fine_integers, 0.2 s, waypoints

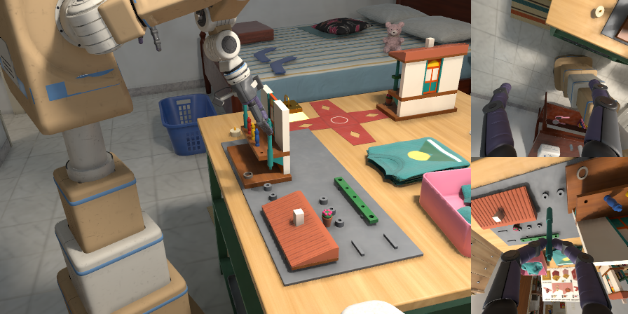R 382 -313 992, 34 -25 -91, 60 80 0, 5, tips 0 -11 146, 0 10 146. L 357 308 1108, 0 0 -100, 0 -100 0, 126, tips 0 75 146, 0 -74 147. Base. Camera -229 -1121 1457, 47 75 -47, 82 -56 -7
38230,-31318,99185,8539,25829,-1826,451,0,-1119,14553,0,992,14631,35731,30846,110843,31415,16,-43,12610,0,7457,14601,0,-7408,14653,0,0,0

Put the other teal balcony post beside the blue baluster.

39408,-28661,101542,8557,25851,-1847,0,0,405,13792,0,-1341,13406,35756,30866,110899,31409,13,-15,12610,0,7458,14601,0,-7407,14653,11,16,-1
